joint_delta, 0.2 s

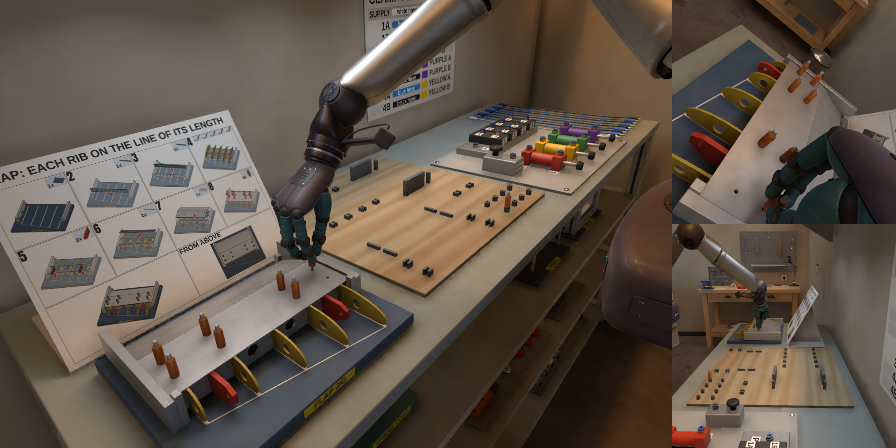R joints 20 58 44 89 3 40 -85, 532 199 93, -4 2 -100, -1 100 2, 3, tips 14 38 125, 24 56 126, 6 56 125, -10 42 61, -22 41 54. Torso joints 765. Base. Camera 76 590 444, 63 -62 -46, -72 -69 -7

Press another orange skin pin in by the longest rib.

R499504499499499498499497t501505499i499496499m500498499r500500500l501500500 B500500500
